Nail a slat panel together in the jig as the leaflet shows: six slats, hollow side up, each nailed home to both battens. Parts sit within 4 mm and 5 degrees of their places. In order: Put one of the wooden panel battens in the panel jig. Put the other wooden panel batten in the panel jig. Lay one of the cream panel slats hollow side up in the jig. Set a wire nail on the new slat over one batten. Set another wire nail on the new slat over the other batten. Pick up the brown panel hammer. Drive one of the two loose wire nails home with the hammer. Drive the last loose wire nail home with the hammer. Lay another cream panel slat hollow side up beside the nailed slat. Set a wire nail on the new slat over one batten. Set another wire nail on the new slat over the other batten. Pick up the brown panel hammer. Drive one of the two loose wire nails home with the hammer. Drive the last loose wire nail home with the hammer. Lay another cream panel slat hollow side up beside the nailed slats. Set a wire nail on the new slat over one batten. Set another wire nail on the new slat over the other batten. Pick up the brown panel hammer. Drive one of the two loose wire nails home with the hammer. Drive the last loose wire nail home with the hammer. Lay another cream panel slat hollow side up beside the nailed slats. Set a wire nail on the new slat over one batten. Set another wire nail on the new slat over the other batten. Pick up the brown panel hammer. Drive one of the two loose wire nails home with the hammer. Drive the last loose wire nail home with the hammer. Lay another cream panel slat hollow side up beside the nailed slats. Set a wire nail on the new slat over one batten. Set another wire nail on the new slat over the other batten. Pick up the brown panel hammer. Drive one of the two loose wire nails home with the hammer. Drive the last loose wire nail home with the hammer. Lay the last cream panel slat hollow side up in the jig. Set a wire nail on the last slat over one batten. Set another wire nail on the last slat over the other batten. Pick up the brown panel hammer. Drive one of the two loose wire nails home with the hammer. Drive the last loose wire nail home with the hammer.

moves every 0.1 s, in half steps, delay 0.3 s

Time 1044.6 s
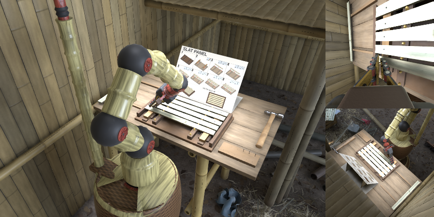C538 R486716541454577545569562463003e477598439

R499500499501500501514
R499500499501500501506
hold
hold
hold
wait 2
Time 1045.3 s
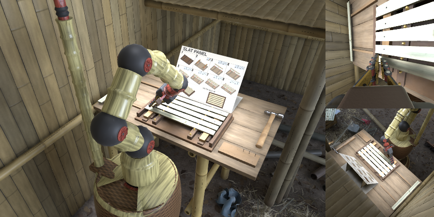C538 R486716541454577545569563464008e477598439

hold
R504486493
R511472488
R516454485
R520446480499500499503
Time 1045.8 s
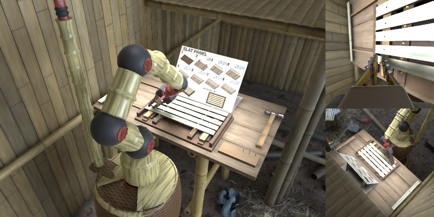C538 R486716541454577545569563464012e477599439

R546454466497500497503
R575474451494500495503
R591492445493502493503e506498505
R596502443492502491496e510500509
R595506440492500491500e516500515
